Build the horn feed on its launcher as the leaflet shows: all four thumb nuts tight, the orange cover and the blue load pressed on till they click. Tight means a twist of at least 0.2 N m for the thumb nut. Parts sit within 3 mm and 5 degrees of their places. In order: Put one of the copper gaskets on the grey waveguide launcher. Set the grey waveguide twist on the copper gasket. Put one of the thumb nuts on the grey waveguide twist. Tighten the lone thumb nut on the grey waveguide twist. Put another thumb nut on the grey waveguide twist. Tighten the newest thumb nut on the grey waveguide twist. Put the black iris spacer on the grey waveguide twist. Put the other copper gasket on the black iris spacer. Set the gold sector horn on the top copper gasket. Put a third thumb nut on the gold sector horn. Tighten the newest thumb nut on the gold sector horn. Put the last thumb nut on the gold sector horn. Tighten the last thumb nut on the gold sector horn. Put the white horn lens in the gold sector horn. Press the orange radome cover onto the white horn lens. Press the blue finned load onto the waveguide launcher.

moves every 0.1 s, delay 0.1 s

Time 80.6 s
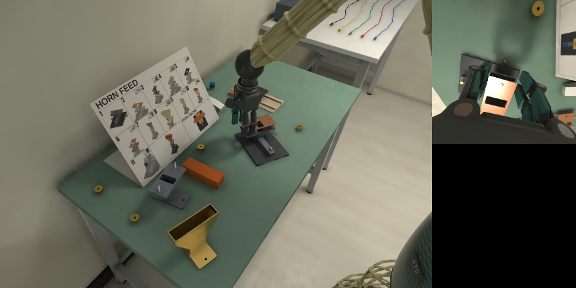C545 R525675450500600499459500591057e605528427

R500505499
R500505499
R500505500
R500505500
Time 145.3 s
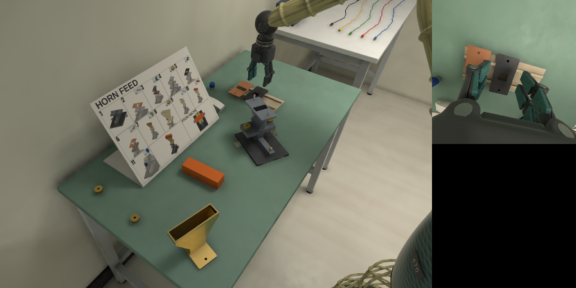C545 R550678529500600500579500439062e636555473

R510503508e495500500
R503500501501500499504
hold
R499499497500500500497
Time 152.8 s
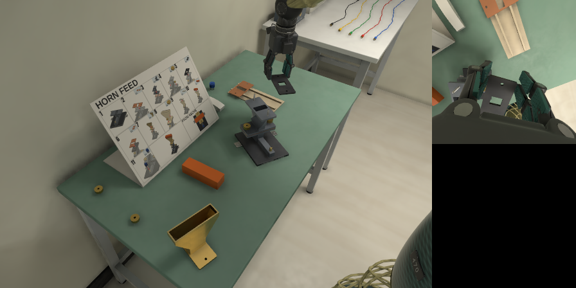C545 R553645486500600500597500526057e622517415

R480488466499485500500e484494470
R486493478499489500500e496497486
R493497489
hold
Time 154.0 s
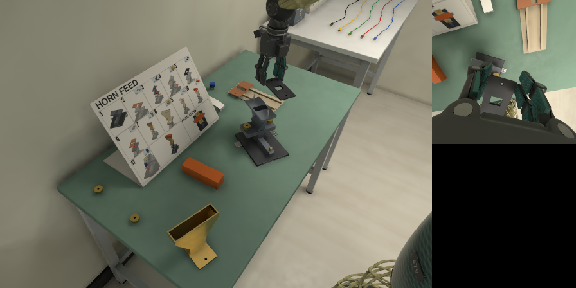C545 R547641476500600500591500542057e619515406

R490504495
R480508490
R471512487
R469514486
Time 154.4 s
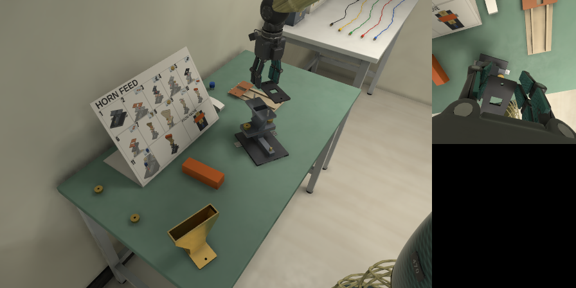C545 R539644472501600500591500542057e612517406

R478513491499500501500
R489509496
R498504499
hold
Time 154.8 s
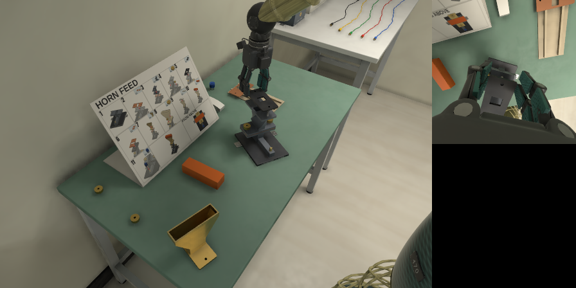C545 R533649470500600499591501542057e607519407

hold
hold
R501500500
R500502499
R500504499
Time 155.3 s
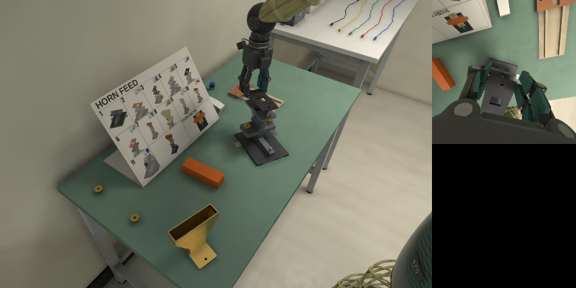C545 R533649470500600499591501542057e607519407

R500505500
R500505500
R500505499
R500505499
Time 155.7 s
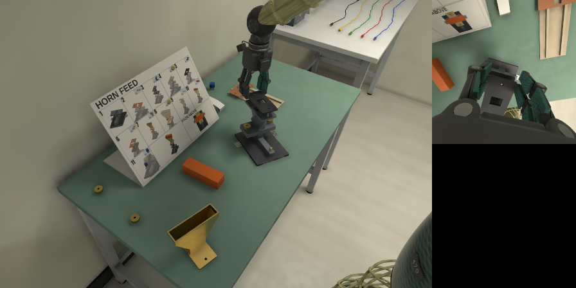C545 R533651470500600499591501542057e606520408

R500505500
R500505500
R500505500
R500505499
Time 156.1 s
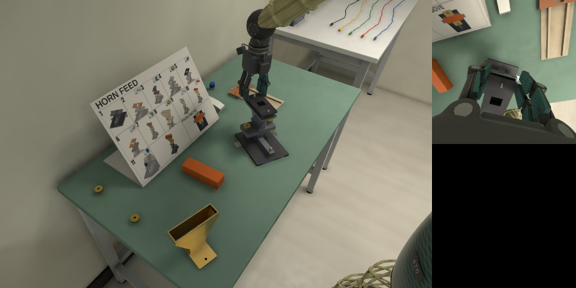C545 R533654470500600499591501542057e605520409

R500505499
R500505500
R500505500
R500504499
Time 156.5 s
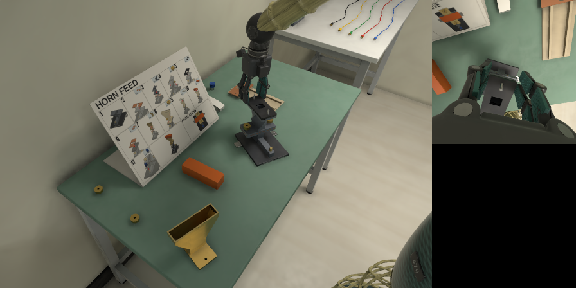C545 R533656470500600499591501542057e604521409

hold
hold
R500502500500500501515
R500501500500500501509
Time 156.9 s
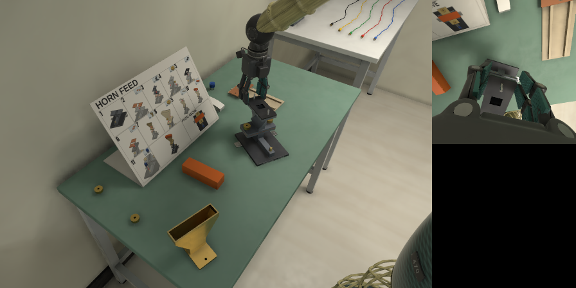C545 R533656470500600499591500542057e603521409

hold
R500499499
hold
hold
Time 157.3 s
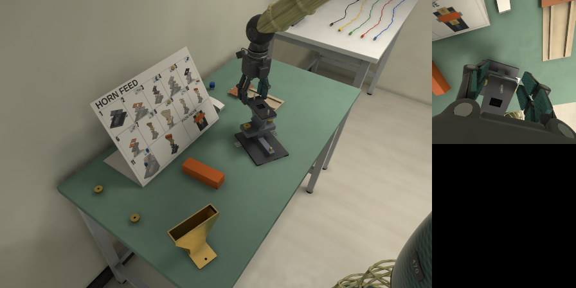C545 R533657469500600499591501542066e604521409

hold
hold
R501485504500501500500
R501473511500504500500
R503476528500511500500
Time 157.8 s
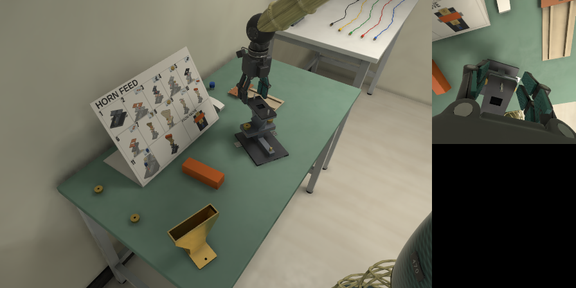C545 R533653471499600499591501541067e606520408

R504491545500518499500
R503509555499521499500
R504521556500521500503
R505526554501521500500
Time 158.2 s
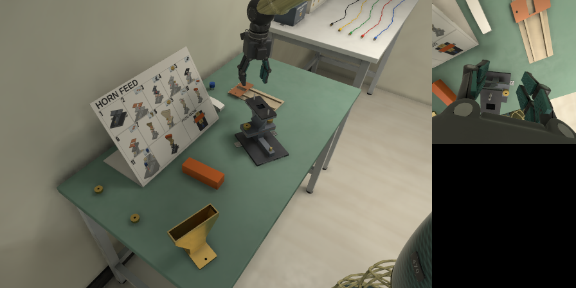C545 R535651490500600498599500516066e599526417

R505528553501522500500
R505529552501522500495
R506530553501522500494
R505530552501523500500
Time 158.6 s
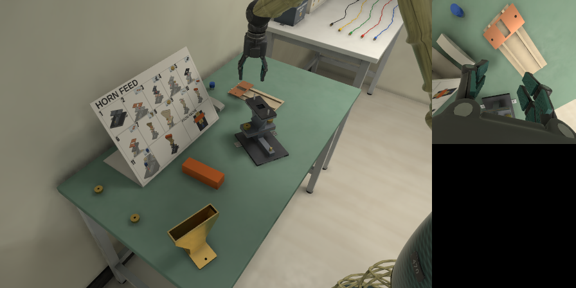C545 R537663513500600499599500483064e589539431

R504530551501523500500
R504529549501522500500
R504526544501520500500
R503521535501516500500
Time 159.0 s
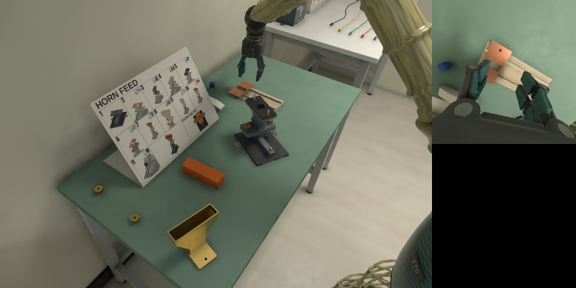C545 R539675535500600499588499452064e581555444

R502515525501512501500
R502508513
R501502504501502500500
hold
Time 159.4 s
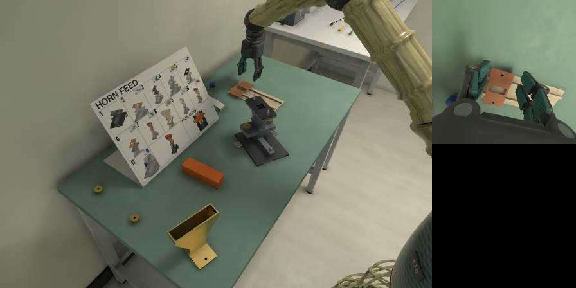C545 R539681544500600499580500440064e579561449

hold
hold
hold
hold
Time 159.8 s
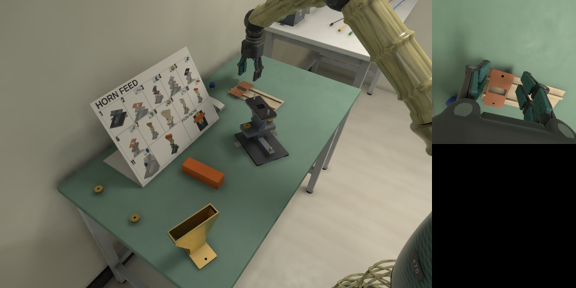C545 R539681544500600500580500440064e579561448

hold
hold
R501510499
R501519499
R501520500
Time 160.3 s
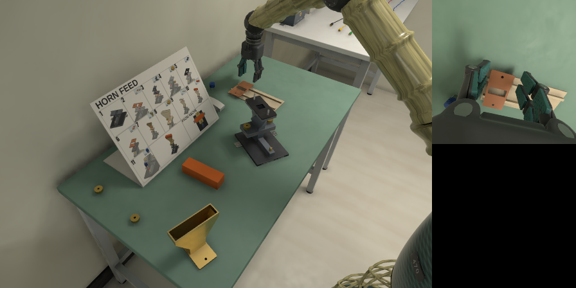C545 R539685544500600500580500440064e578563450

R500514500
R500509499
R500506499
R500504499
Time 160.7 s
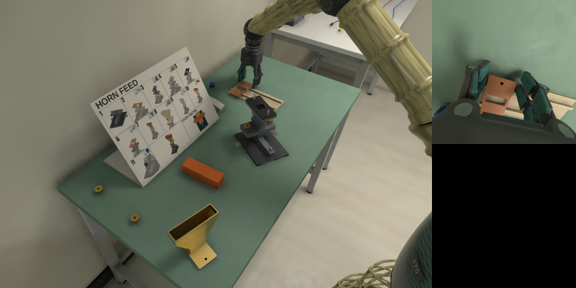C545 R539690544500600500580500440064e578565451

hold
hold
R501498499500500500483
R501499500
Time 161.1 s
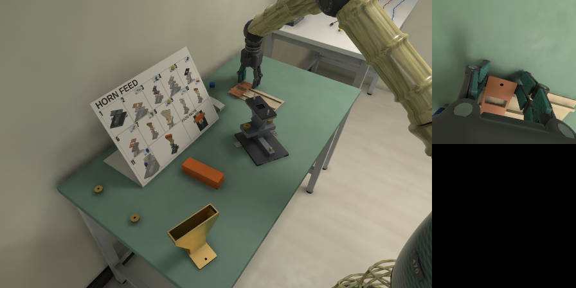C545 R539691544500600500580500440063e578565451

hold
hold
hold
hold
R505486494500497500500
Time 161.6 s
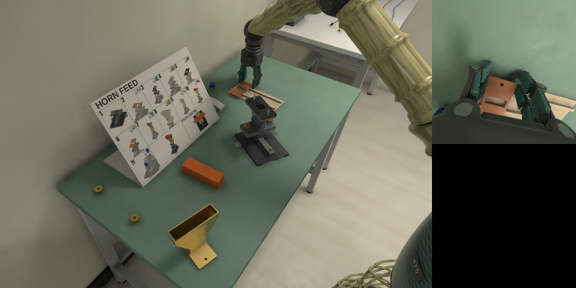C545 R540691544500600500580500440057e578565451

R511472487500493500500
R519459476500487501500
R525455467500482500500
R528455461500480500500
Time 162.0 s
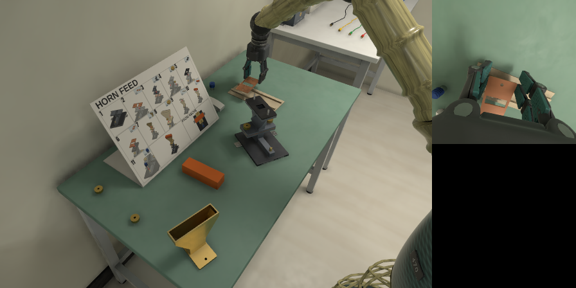C545 R547676536499600500589501455057e587549444

R527458459500479499500
R523462456499478499500e537459472
R517466453499478499500e536462470
R508470447499477499500
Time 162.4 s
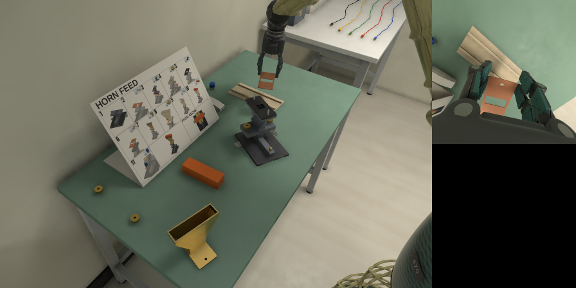C545 R557660517499600501599501486057e603530430

R500473442499477499500
R492478440499478499500
R488483442499479499500
R486487445499480499500
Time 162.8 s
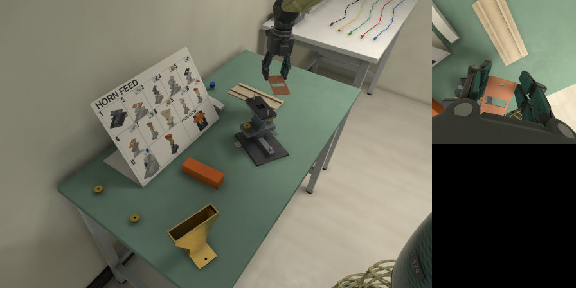C545 R555651492500600501598500519057e613519415

R486488449499482500500
R489490458499486500500
R492493469499490500500
R495497483
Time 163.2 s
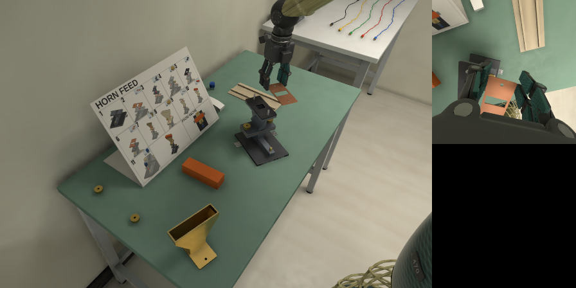C545 R550646474500600501592500540057e617515405

R498499495499498500500
hold
R500499500499500500500
hold
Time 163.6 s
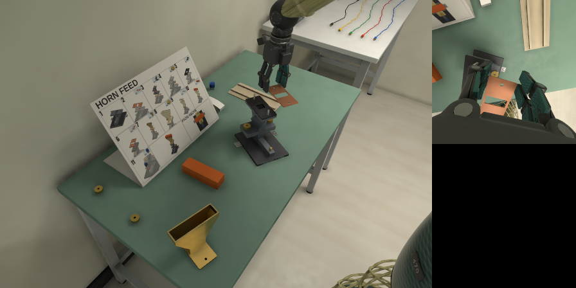C545 R550646473500600500591500541057e618515405

hold
hold
R492500498
R483501496
R475502494500499499500
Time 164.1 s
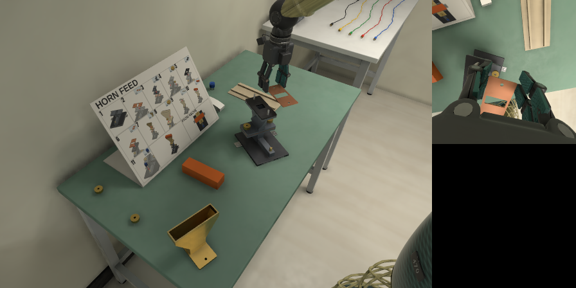C545 R548646472500600500591500541057e615515405

R471502494
R472503494
R476504495
R486505496
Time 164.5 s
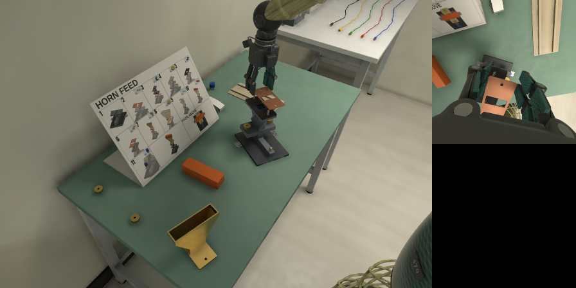C545 R536648470501600500591499542057e606519405

R494505498
hold
hold
R500499499500499500500
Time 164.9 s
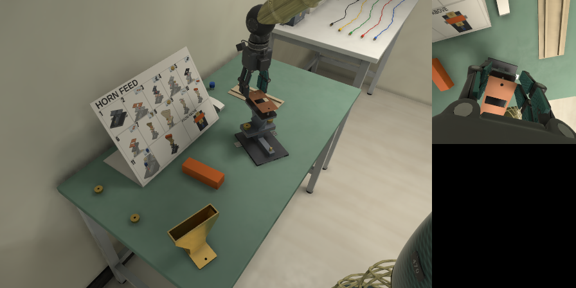C545 R533650469501600500591500542057e605519405

hold
R500500500
R500502500
R500504500
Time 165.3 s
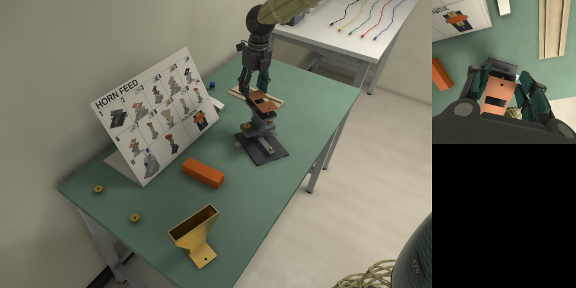C545 R533650469501600500590500543057e605519405

R500505499
R500505499
R500505500
R500505500
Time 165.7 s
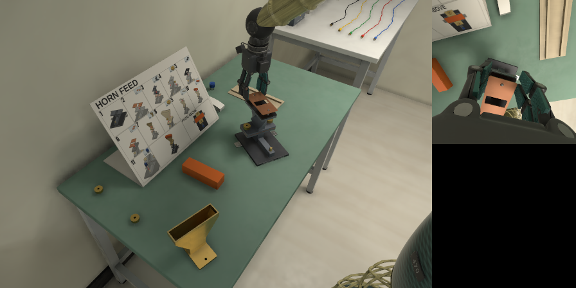C545 R533652469501600500590499543057e604520406

R500505499
R500505499
R500505500
R500505500
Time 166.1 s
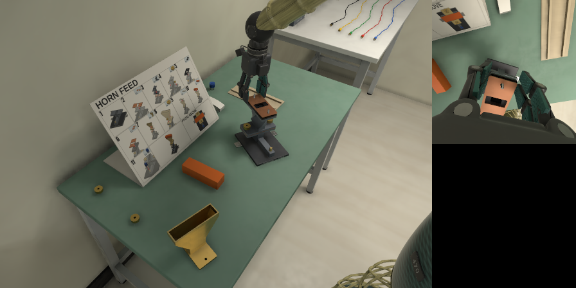C545 R533655469501600500590499543057e603521407

R500506500
R500507500
R500500500
hold
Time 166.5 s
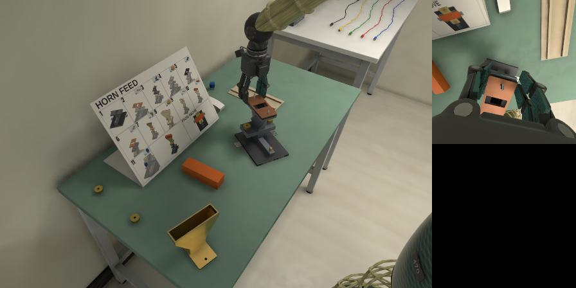C545 R533655469502600500590498543057e602521407

hold
hold
hold
hold
R500500499500500500514
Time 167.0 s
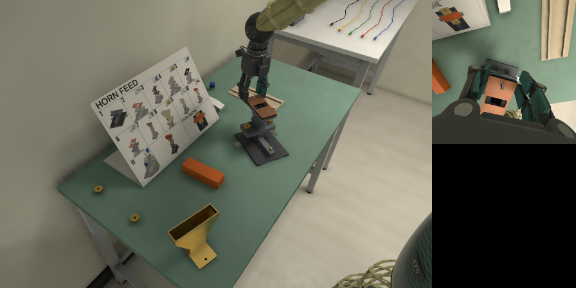C545 R533655469501600500590499543057e602521407

R500501499500500500510
hold
hold
hold
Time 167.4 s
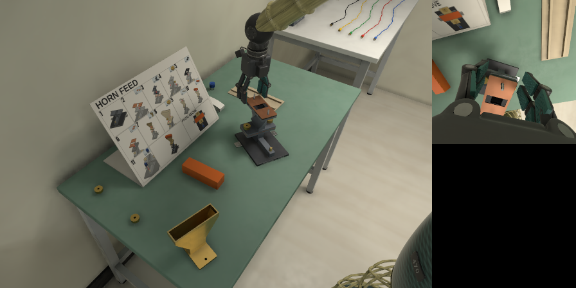C545 R533656469501600500590499543067e602521407

hold
hold
hold
R499484496500499500500
R496469489500496500503
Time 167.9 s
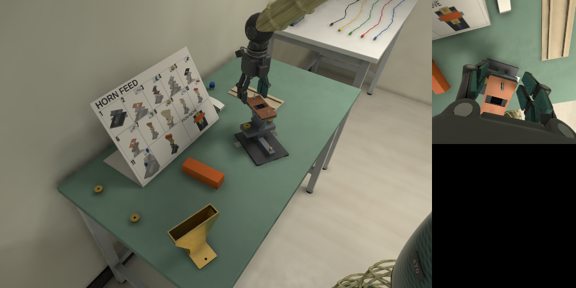C545 R533653469501600500590499543067e603520406

R490465472500488501503
R484472455500481500496
R480486446500477499500
R478498442500475500500
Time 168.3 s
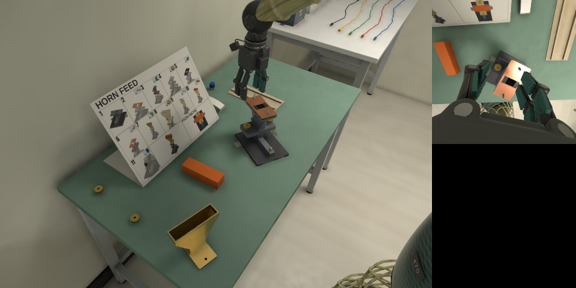C545 R527642452501600500577499564064e609515397

R478506440500474500500
R478508441499474500500
R477508440499474500500
R477508440499474500497
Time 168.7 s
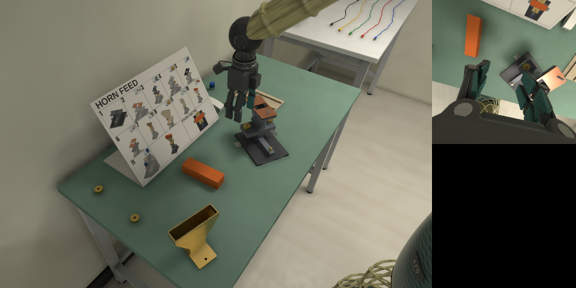C545 R517644426501600501546499589064e608515392

R478508440499474500507
R478508440499474500507
R477508440499474501500
R477508440499475501500
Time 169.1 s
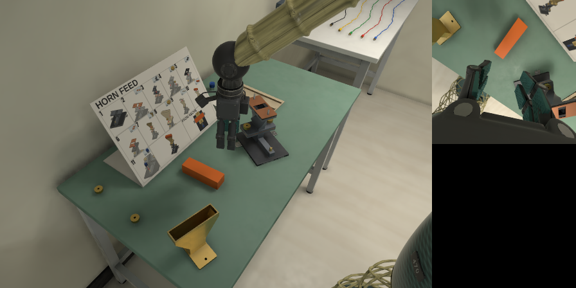C545 R507648400501600501509499600060e602517388

R477508440499475500500
R477508440499474500500
R477508441499474500500
R477508441499474501497
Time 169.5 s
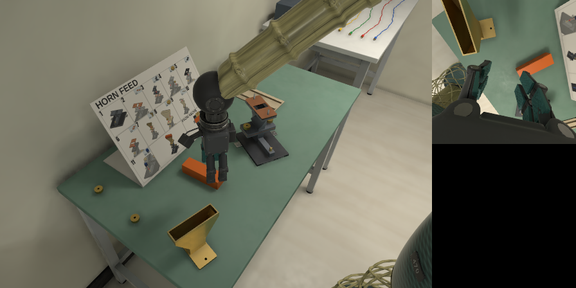C545 R498651375501600501471499596060e593520383

R479508444499475501507
R481507449499478500500
R484505459499483500500
R488504470499487500500
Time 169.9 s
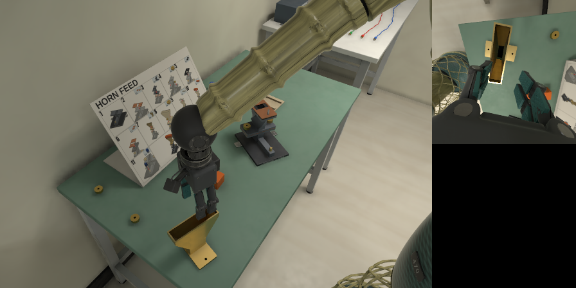C545 R490654353501600501442500581057e584525378

R494502484499493501500
hold
R500500500
hold
